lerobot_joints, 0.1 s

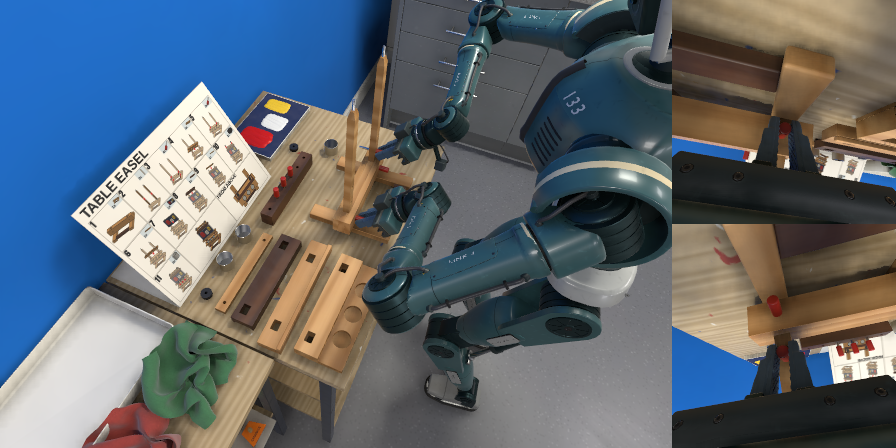R joints 68 34 -107 120 13 -81 -78, 442 -96 97, 70 1 -71, -2 100 -1, 13. L joints 54 30 -103 113 3 -83 -78, 423 82 41, 70 2 -71, -3 100 0, 13. Torso joints 422. Base. Camera 248 690 921, 21 -53 -82, -92 -39 1
{"right_j1.pos": 67.7, "right_j2.pos": 34.0, "right_j3.pos": -107.1, "right_j4.pos": 120.3, "right_j5.pos": 12.8, "right_j6.pos": -81.5, "right_j7.pos": -78.4, "right_grip.pos": 12, "left_j1.pos": 54.4, "left_j2.pos": 30.0, "left_j3.pos": -103.1, "left_j4.pos": 113.4, "left_j5.pos": 3.4, "left_j6.pos": -83.2, "left_j7.pos": -78.2, "left_grip.pos": 12, "t1.pos": 422.5, "forward.pos": 0.0, "left.pos": 0.0, "turn_left.pos": 0.0}

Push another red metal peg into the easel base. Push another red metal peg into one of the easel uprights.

{"right_j1.pos": 67.8, "right_j2.pos": 34.2, "right_j3.pos": -107.2, "right_j4.pos": 120.2, "right_j5.pos": 12.8, "right_j6.pos": -80.8, "right_j7.pos": -78.8, "right_grip.pos": 25, "left_j1.pos": 54.4, "left_j2.pos": 29.9, "left_j3.pos": -103.1, "left_j4.pos": 113.1, "left_j5.pos": 3.6, "left_j6.pos": -83.0, "left_j7.pos": -78.3, "left_grip.pos": 25, "t1.pos": 422.5, "forward.pos": -0.1, "left.pos": 0.0, "turn_left.pos": 0.0}
